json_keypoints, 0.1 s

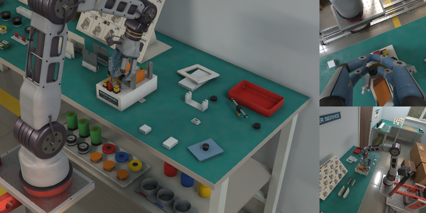R 680 11 122, -35 14 -93, 36 93 0, 0, tips 18 -6 143, 18 4 141, -18 17 146, -18 -17 146. Base. Camera -389 -1053 1100, 62 51 -59, 64 -76 2
{"arm": {"points": [721.7, -5.7, 232.8, 676.0, 1.2, 121.6, 683.2, 19.9, 121.7], "thumb": [18.4, -6.4, 142.5], "index": [18.4, 4.0, 141.3], "middle": [-18.4, 16.8, 146.4], "ring": [-18.4, -17.4, 146.2]}, "base": [0.0, 0.0, 0.000]}

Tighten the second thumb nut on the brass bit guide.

{"arm": {"points": [719.4, -11.2, 232.8, 675.9, 3.6, 121.6, 686.2, 20.7, 121.6], "thumb": [18.4, 5.0, 136.6], "index": [18.4, -12.5, 132.1], "middle": [-18.4, -14.8, 129.6], "ring": [-18.4, 14.3, 130.3]}}
